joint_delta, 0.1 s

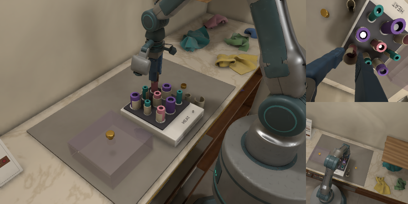R joints 24 24 110 1 44 -20, 492 -201 146, 2 0 -100, 7 100 1, 35. Torso joints 151. Camera 239 601 727, 23 -73 -65, -95 -31 1

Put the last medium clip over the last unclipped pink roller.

R500509504500488499466
